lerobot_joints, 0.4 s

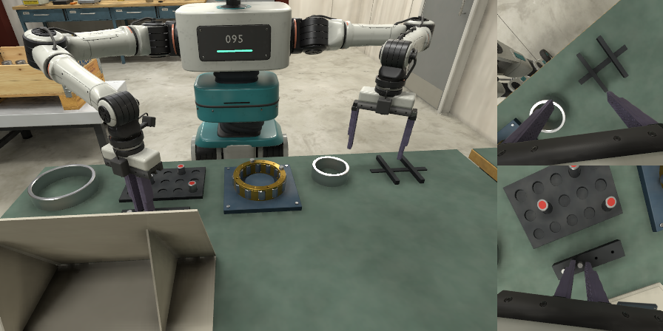R joints 98 44 -110 98 -86 76 -100, 480 -227 900, 0 0 -100, 47 88 0, 22. L joints 116 91 -115 128 91 -91 9, 316 384 952, 0 0 -100, 47 88 0, 122. Torso joints 380. Base. Camera 1078 24 1405, -84 1 -55, 2 100 -2
{"right_j1.pos": 98.3, "right_j2.pos": 44.1, "right_j3.pos": -109.6, "right_j4.pos": 97.6, "right_j5.pos": -85.9, "right_j6.pos": 75.5, "right_j7.pos": -99.9, "right_grip.pos": 17, "left_j1.pos": 116.5, "left_j2.pos": 91.0, "left_j3.pos": -114.7, "left_j4.pos": 128.3, "left_j5.pos": 90.8, "left_j6.pos": -91.4, "left_j7.pos": 9.2, "left_grip.pos": 95, "t1.pos": 379.6, "forward.pos": 0.0, "left.pos": 0.0, "turn_left.pos": 0.0}

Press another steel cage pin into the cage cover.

{"right_j1.pos": 97.2, "right_j2.pos": 43.9, "right_j3.pos": -110.5, "right_j4.pos": 97.5, "right_j5.pos": -86.9, "right_j6.pos": 74.0, "right_j7.pos": -99.6, "right_grip.pos": 17, "left_j1.pos": 115.8, "left_j2.pos": 91.1, "left_j3.pos": -115.4, "left_j4.pos": 128.3, "left_j5.pos": 89.9, "left_j6.pos": -90.4, "left_j7.pos": 9.2, "left_grip.pos": 95, "t1.pos": 385.9, "forward.pos": 0.0, "left.pos": 0.0, "turn_left.pos": 0.0}
